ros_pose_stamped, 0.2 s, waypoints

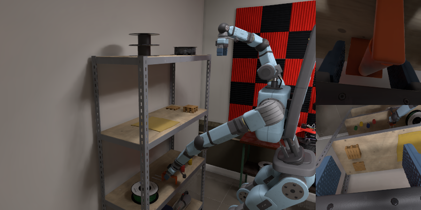R 428 -65 1607, 0 0 -100, 0 100 0, 94. L 733 152 651, 53 0 -85, 0 100 0, 65. Camera -85 1550 1621, 53 -81 -23, -84 -55 0
right_pose: {position: {x: 0.4285, y: -0.0648, z: 1.6066}, orientation: {x: -0.001, y: -1.000, z: -0.001, w: 0.000}}
right_gripper: {position: 0.0940}
left_pose: {position: {x: 0.7331, y: 0.1524, z: 0.6511}, orientation: {x: -0.002, y: 0.961, z: 0.001, w: 0.275}}
left_gripper: {position: 0.0649}

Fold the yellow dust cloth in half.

right_pose: {position: {x: 0.4280, y: -0.0644, z: 1.6068}, orientation: {x: -0.001, y: -1.000, z: 0.000, w: 0.000}}
left_pose: {position: {x: 0.7113, y: 0.1545, z: 0.6851}, orientation: {x: -0.002, y: 0.961, z: 0.001, w: 0.276}}
